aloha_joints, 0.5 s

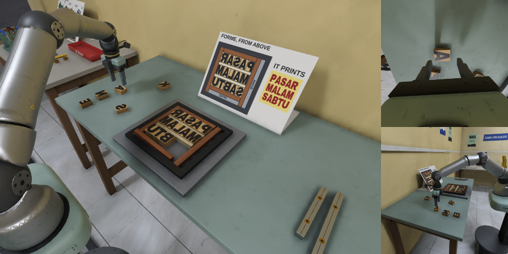R joints -42 55 -8 59 7 67 26, 574 418 68, 0 0 -100, 15 -99 0, 62. Torso joints 485. Base. Camera 112 -468 587, 56 51 -66, 67 -74 -1
[-0.728, 0.964, -0.133, 1.024, 0.119, 1.161, 0.449, 0.56, 0.485, 0.000, 0.000, 0.000]

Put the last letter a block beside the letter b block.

[-0.736, 1.008, -0.138, 0.967, 0.131, 1.171, 0.504, 0.56, 0.485, 0.000, 0.000, 0.000]
